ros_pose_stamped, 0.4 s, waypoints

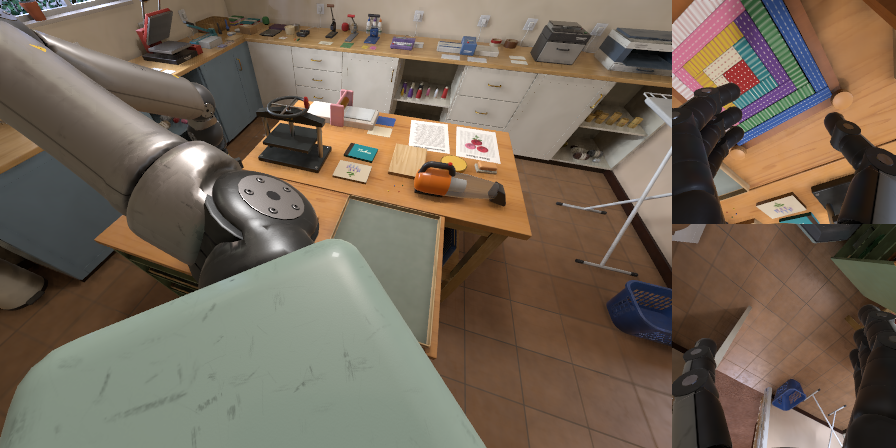R 390 -357 443, 0 0 -100, 0 100 0, 126, tips 0 -75 145, 23 74 147, 0 74 147, -23 74 147. L 34 689 182, 0 0 -100, -20 98 -1, 78, tips 0 48 145, 23 -47 147, 0 -47 146, -23 -47 146. Base. Head 64 52. Camera 84 69 730, 27 55 -79, 90 -44 0
right_pose: {position: {x: 0.3896, y: -0.3571, z: 0.4427}, orientation: {x: 0.000, y: -1.000, z: 0.000, w: 0.001}}
right_gripper: {position: 0.1261}
right_thumb: {thumb_x: 0.0000, thumb_y: -0.0753, thumb_z: 0.1451}
right_index: {index_x: 0.0230, index_y: 0.0736, index_z: 0.1467}
right_middle: {middle_x: 0.0000, middle_y: 0.0736, middle_z: 0.1467}
right_ring: {ring_x: -0.0230, ring_y: 0.0736, ring_z: 0.1467}
left_pose: {position: {x: 0.0340, y: 0.6893, z: 0.1822}, orientation: {x: -0.100, y: 0.995, z: -0.003, w: 0.002}}
left_gripper: {position: 0.0781}
left_thumb: {thumb_x: 0.0000, thumb_y: 0.0484, thumb_z: 0.1452}
left_index: {index_x: 0.0230, index_y: -0.0475, index_z: 0.1469}
left_middle: {middle_x: 0.0000, middle_y: -0.0474, middle_z: 0.1464}
left_ring: {ring_x: -0.0230, ring_y: -0.0475, ring_z: 0.1465}
base: {forward: 0.0000, left: 0.0000, turn_left: 0.000}
head: {pan: 1.113, tilt: 0.906}

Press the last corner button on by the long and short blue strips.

right_pose: {position: {x: 0.3890, y: -0.3581, z: 0.4428}, orientation: {x: 0.000, y: -1.000, z: 0.000, w: 0.001}}
left_pose: {position: {x: 0.0221, y: 0.6387, z: 0.2079}, orientation: {x: -0.124, y: 0.992, z: -0.006, w: 0.002}}
left_gripper: {position: 0.0799}
left_thumb: {thumb_x: 0.0000, thumb_y: 0.0494, thumb_z: 0.1451}
left_index: {index_x: 0.0230, index_y: -0.0478, index_z: 0.1469}
left_middle: {middle_x: 0.0000, middle_y: -0.0478, middle_z: 0.1463}
left_ring: {ring_x: -0.0230, ring_y: -0.0477, ring_z: 0.1464}
base: {forward: 0.0001, left: 0.0000, turn_left: 0.000}
head: {pan: 1.112, tilt: 0.906}
